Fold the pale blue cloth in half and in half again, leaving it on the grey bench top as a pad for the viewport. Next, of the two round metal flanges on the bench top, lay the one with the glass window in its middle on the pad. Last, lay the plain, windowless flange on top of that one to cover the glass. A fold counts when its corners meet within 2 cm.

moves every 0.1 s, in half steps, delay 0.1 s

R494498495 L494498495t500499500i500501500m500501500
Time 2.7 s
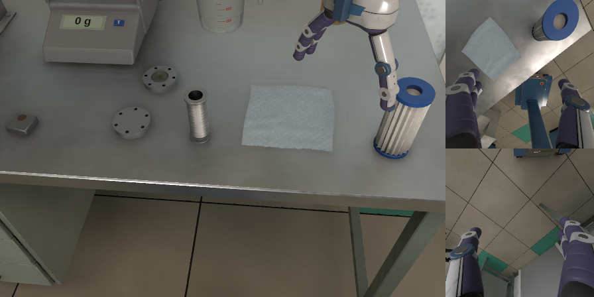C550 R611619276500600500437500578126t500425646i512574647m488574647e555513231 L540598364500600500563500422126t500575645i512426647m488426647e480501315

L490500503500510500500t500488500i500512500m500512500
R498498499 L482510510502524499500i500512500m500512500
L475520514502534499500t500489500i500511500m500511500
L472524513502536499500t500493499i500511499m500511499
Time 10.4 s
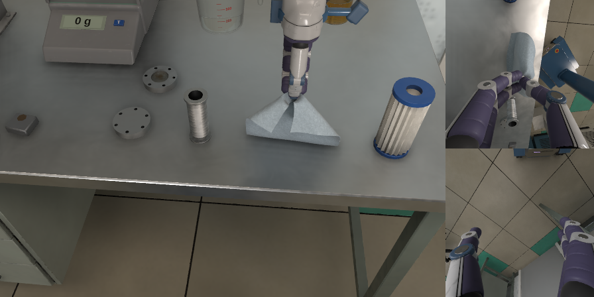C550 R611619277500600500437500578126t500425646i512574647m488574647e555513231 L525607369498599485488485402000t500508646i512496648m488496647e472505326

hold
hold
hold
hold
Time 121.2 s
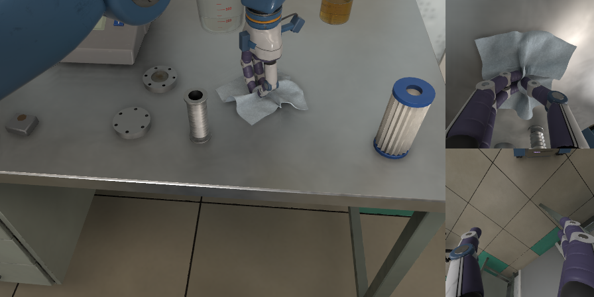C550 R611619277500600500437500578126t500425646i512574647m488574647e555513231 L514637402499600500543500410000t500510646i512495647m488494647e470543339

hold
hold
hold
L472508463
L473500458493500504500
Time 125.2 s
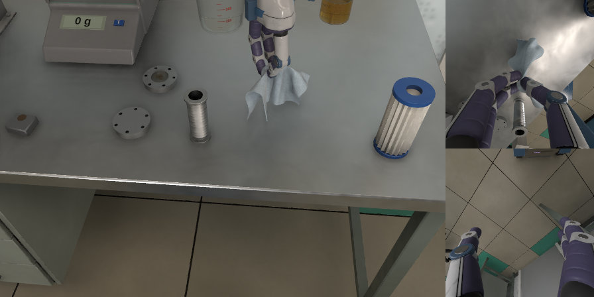C550 R611619277500600500437500578126t500425646i512574647m488574647e555513231 L517615389502600497537497407000t500508646i512494647m488495647e467514335

L493498442500512500500
L496496445500514500500
L497496442500514500500
L496498440502512499500
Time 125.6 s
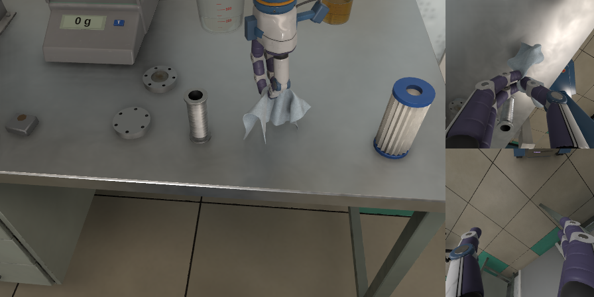C550 R611619277500600500437500578126t500425646i512574647m488574647e555513231 L517615376501600498528497404000t500508646i512494647m488495647e467506331

L495498441502512499500
L495498441501512502500
L496496440500512500500
L497498442500512500500
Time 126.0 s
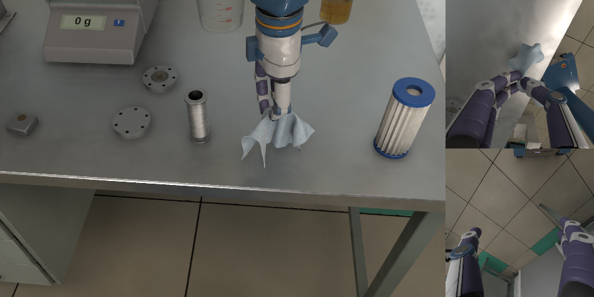C550 R611619277500600500437500578126t500425646i512574647m488574647e555513231 L517616364501600499519499402000t500508646i512494647m488495647e468499325

L497498442500514500500
L497498442500514500500
L496496440502514499500
L496498440500512500500
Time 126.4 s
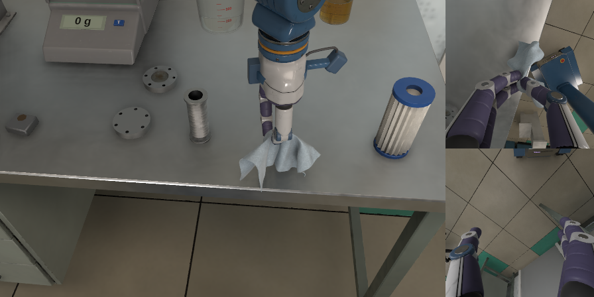C550 R611619277500600500437500578126t500425646i512574647m488574647e555513231 L517615352501600499509499400000t500508646i512494647m488495647e471494318

L498498440500512500500
L498498440500514500500
L498498440500514500500
L498498438500514500500
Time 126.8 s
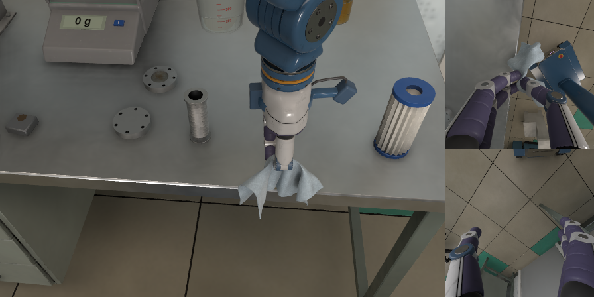C550 R611619277500600500437500578126t500425646i512574647m488574647e555513231 L517615340500600501499501400000t500508646i512494647m488495647e476490307

L498496438500512500500
L499498442499512498500
L500498460
L499498482498504499500
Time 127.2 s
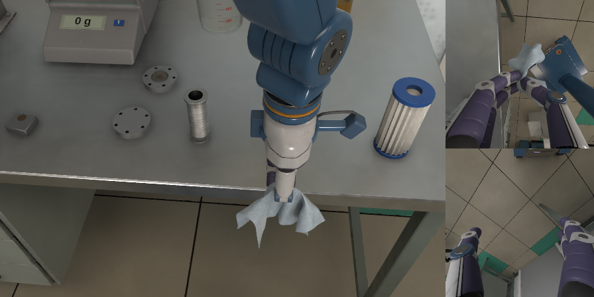C550 R611619277500600500437500578126t500425646i512574647m488574647e555513231 L517615329500600502491502400000t500508646i512494647m488495647e481488294

hold
hold
hold
hold
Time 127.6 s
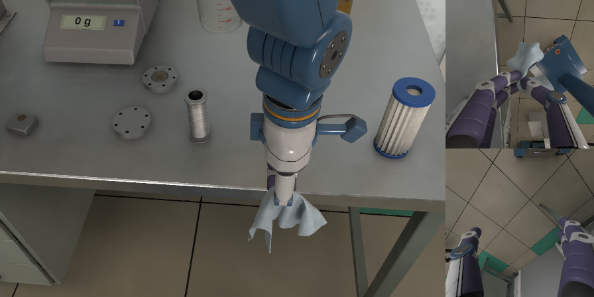C550 R611619277500600500437500578126t500425646i512574647m488574647e555513231 L517615328501600501490501401000t500508646i512494647m488495647e481488292

L500498492
L499498490
hold
hold
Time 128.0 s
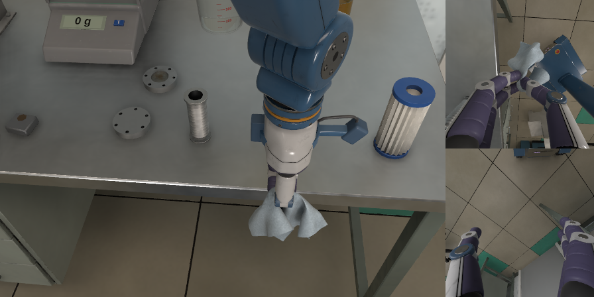C550 R611619277500600500437500578126t500425646i512574647m488574647e555513231 L517615328501600501490501401000t500508646i512494647m488495647e482488292

hold
hold
hold
hold
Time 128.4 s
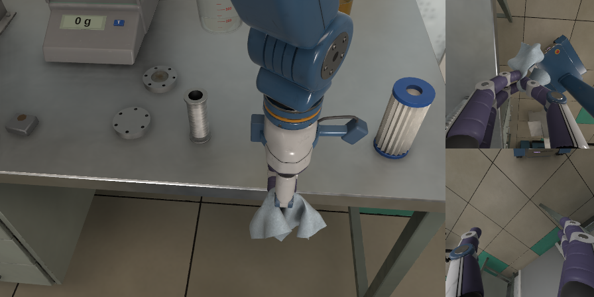C550 R611619277500600500437500578126t500425646i512574647m488574647e555513231 L517615328501600501490501401000t500508646i512494647m488495647e482488292

hold
hold
hold
hold
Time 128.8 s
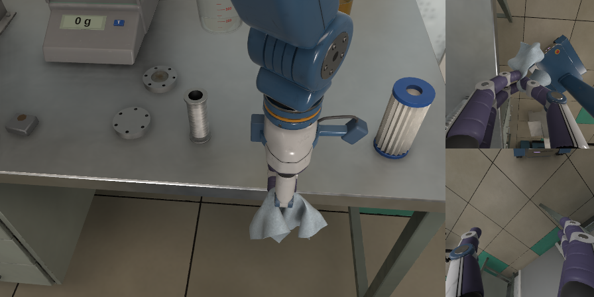C550 R611619277500600500437500578126t500425646i512574647m488574647e555513231 L517615328501600501490501401000t500508646i512494647m488495647e482488292

hold
hold
hold
hold
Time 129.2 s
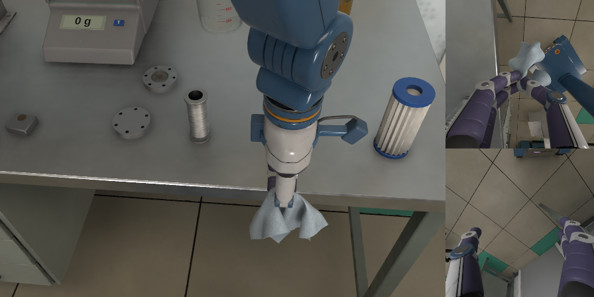C550 R611619277500600500437500578126t500425646i512574647m488574647e555513231 L517615328501600501490501401000t500508646i512494647m488495647e482488292

hold
hold
hold
hold
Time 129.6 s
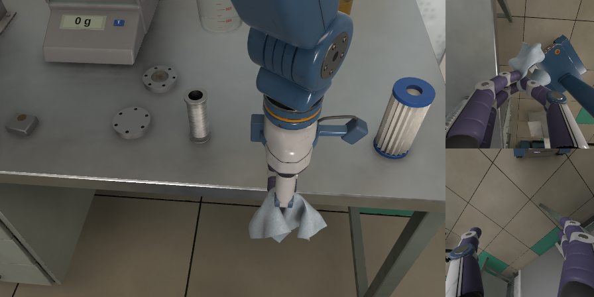C550 R611619277500600500437500578126t500425646i512574647m488574647e555513231 L517615328501600501490501401000t500508646i512494647m488495647e482488292

hold
hold
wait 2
L499520498496496499500
L499540502492494500500
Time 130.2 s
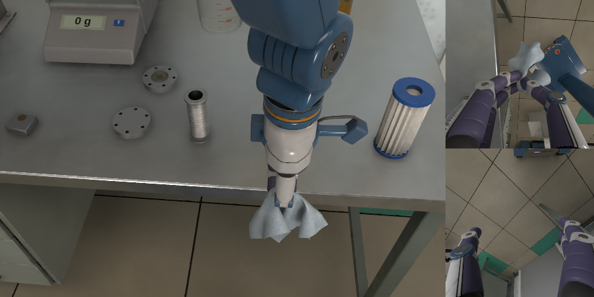C550 R611619277500600500437500578126t500425646i512574647m488574647e555513231 L517615328501600501490501401000t500508646i512494647m488495647e482488292

L499548511490492501500
L501542518487490500500
L501528525485488498500
L501512529485488498500
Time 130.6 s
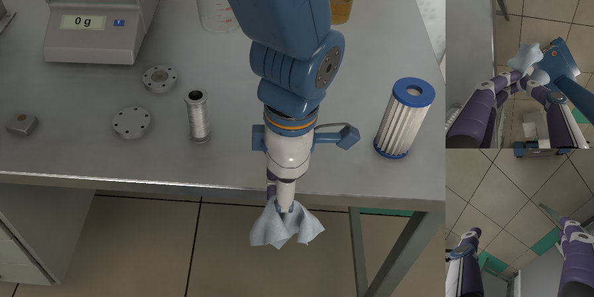C550 R611619277500600500437500578126t500425646i512574647m488574647e555513231 L517624331500600493496493400000t500508646i512494647m488495647e483495304

L500504534487488500500
L500502535487488500500
L500502534489492499500
L499502532494496500500
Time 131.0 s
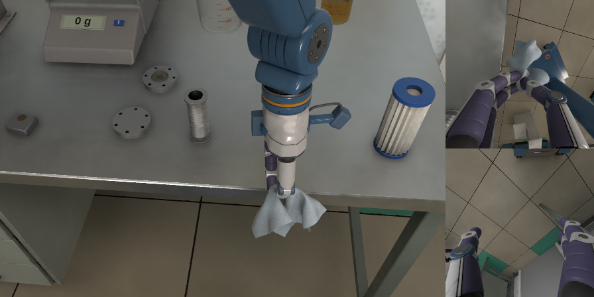C550 R611619277500600500437500578126t500425646i512574647m488574647e555513231 L518627338501598483505483402000t500508646i512494647m488495647e478500316

L501504529
L501504529500502500500
L501504529
L501504529500502500500
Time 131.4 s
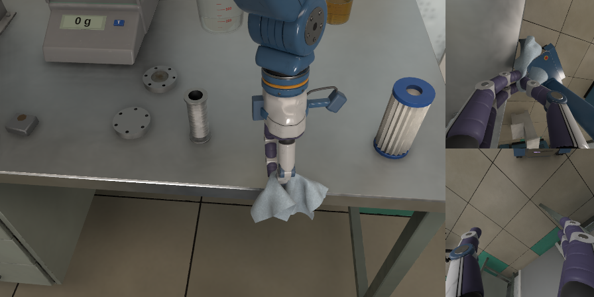C550 R611619277500600500437500578126t500425646i512574647m488574647e555513231 L519628345502598479506479402000t500508646i512494647m488495647e476505322

L499506530500502500500
L498506528500504500500
L499502517
hold
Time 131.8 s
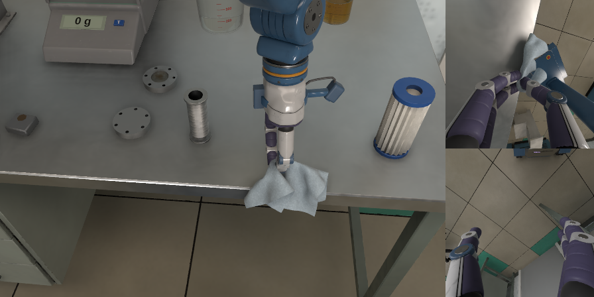C550 R611619277500600500437500578126t500425646i512574647m488574647e555513231 L519629351501598479504479402000t500508646i512494647m488495647e475509326

hold
hold
hold
hold
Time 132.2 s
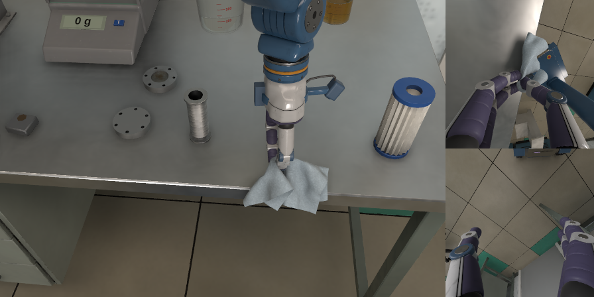C550 R611619277500600500437500578126t500425646i512574647m488574647e555513231 L520629352501598479504479402000t500508646i512494647m488495647e475510326

L496498501
hold
hold
hold
hold
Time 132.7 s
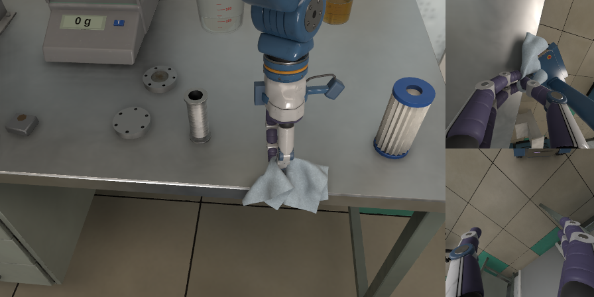C550 R611619277500600500437500578126t500425646i512574647m488574647e555513231 L520629353501598479504479402000t500508646i512494647m488495647e475510326

hold
L496498499495508491500
L494498502492516481500
L493498504492518480500
L493496504492518480500
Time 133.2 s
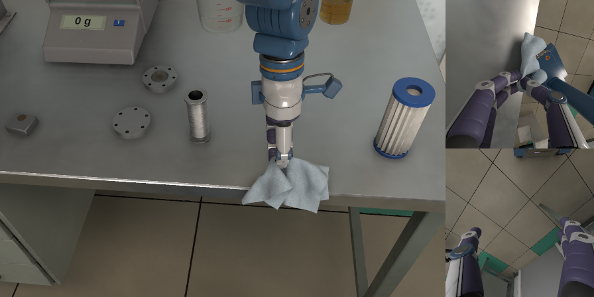C550 R611619277500600500437500578126t500425646i512574647m488574647e555513231 L520629353506597476497476403000t500508646i512494647m488495647e473510328

L494496502492520480500
L496496501491520478500
L496498501491520478500
L494498502492518480500
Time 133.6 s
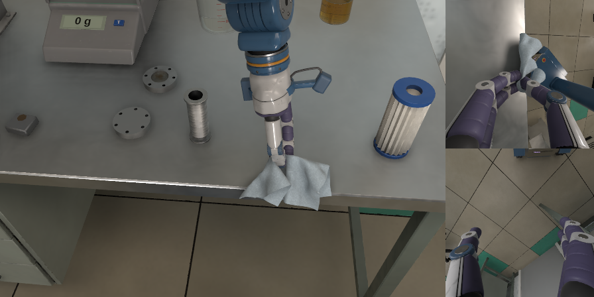C550 R611619277500600500437500578126t500425646i512574647m488574647e555513231 L520629353516593468479471407000t500508646i512494647m488495647e468511333

L493498504492518480500
L495496504490518480500
L494496502490520480500
L494498502492520480500
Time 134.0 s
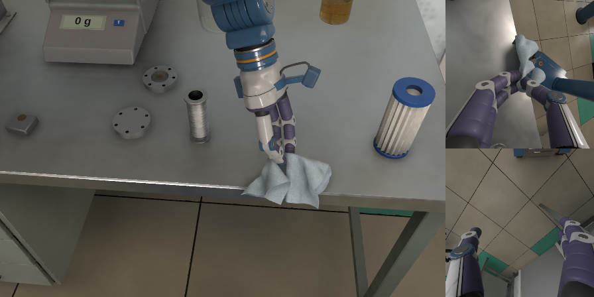C550 R611619277500600500437500578126t500425646i512574647m488574647e555513231 L520629354525588459462470413000t500508646i512494647m488495647e465515337

L494498502492518480500
L494498502492516481500
L494496502494510487500
hold
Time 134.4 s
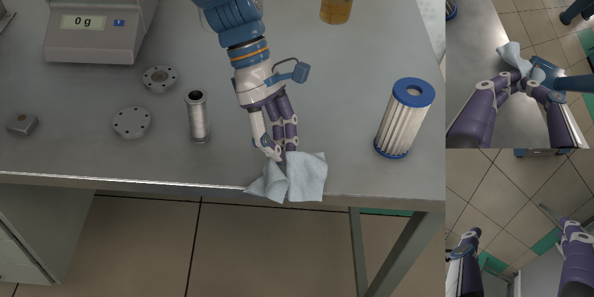C550 R611619277500600500437500578126t500425646i512574647m488574647e555513231 L520629355530581449446471421000t500508646i512494647m488495647e463520340

hold
hold
hold
hold
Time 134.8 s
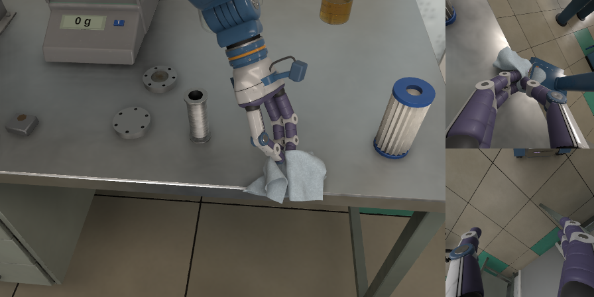C550 R611619277500600500437500578126t500425646i512574647m488574647e555513231 L520628355531579448443471423000t500508646i512494647m488495647e463521340

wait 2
L496498499502500499500
L496498499503498503500
L496498501506488513500
L497498505509480522500
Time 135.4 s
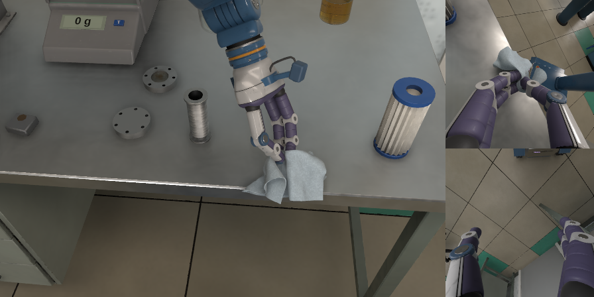C550 R611619277500600500437500578126t500425646i512574647m488574647e555513231 L519629355531580448444471422000t500508646i512494647m488495647e463521340

L497498505512478526500
L497498505511478524500
L497498505511478524500
L497500505510478526500
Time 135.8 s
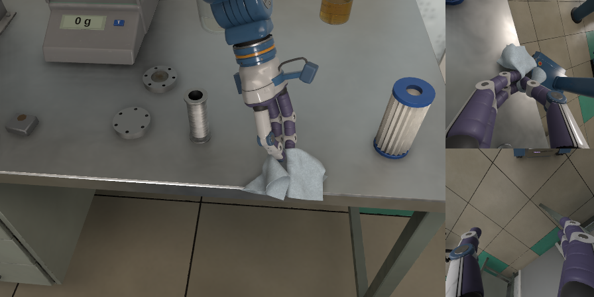C550 R611619277500600500437500578126t500425646i512574647m488574647e555513231 L520629356524588458461469413000t500508646i512494647m488495647e465516337

L498500507510478526500
L498500507511478524500
L498500507511478524500
L499500511509482522500
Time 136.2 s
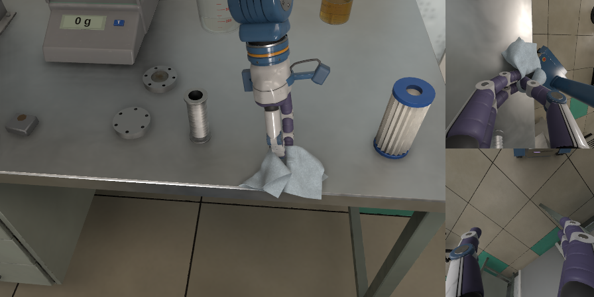C550 R611619277500600500437500578126t500425646i512574647m488574647e555513231 L520630358513594468481471406000t500508646i512494647m488495647e469515334

L499504517501490516500
L498508521495498512500
L497510524495500512500
L496508520497500509500
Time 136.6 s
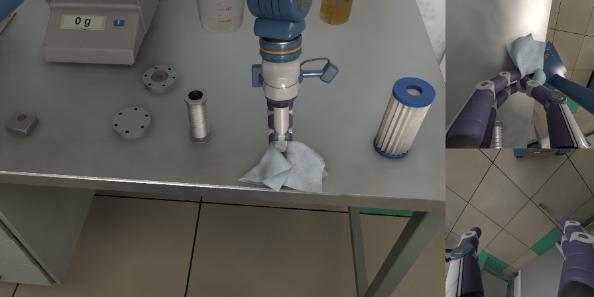C550 R611619277500600500437500578126t500425646i512574647m488574647e555513231 L520631362503595470493471405000t500508646i512494647m488495647e473520333

L494510514496502507500
L488512510495504506500
L485516507495504504500
L484516501494504502500
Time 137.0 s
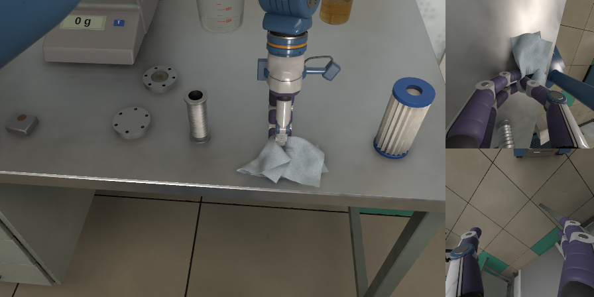C550 R611619277500600500437500578126t500425646i512574647m488574647e555513231 L521633367497595467493467406000t500508646i512494647m488495647e475529334

L483512493
hold
hold
hold
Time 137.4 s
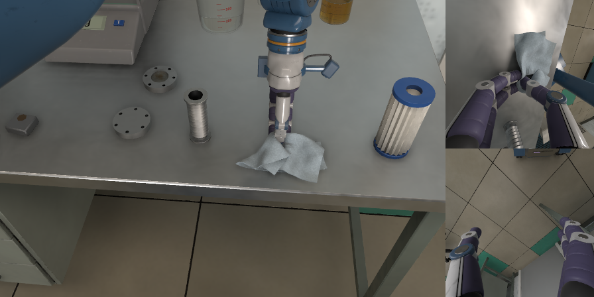C550 R611619277500600500437500578126t500425646i512574647m488574647e555513231 L521635370497594467491466406000t500508646i512494647m488495647e475534335

hold
Lt500494498i500503498m500504498
L478508475494500506500t500501499i500497499m500498499
Lt500507499i500491499m500491499
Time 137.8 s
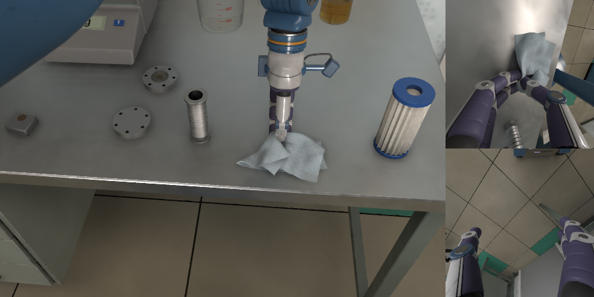C550 R611619277500600500437500578126t500425646i512574647m488574647e555513231 L521635370497594467491467406000t500508646i512494647m488494647e475533335

Lt500510500i500490500m500489500
L478508475m500491500
Lt500504500
hold
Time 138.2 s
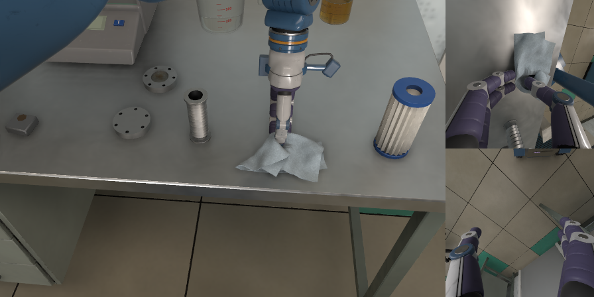C550 R611619277500600500437500578126t500425646i512574647m488574647e555513231 L521634370496594466491466406015t500517646i512485647m488485647e476534335

hold
hold
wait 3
L477508473
hold
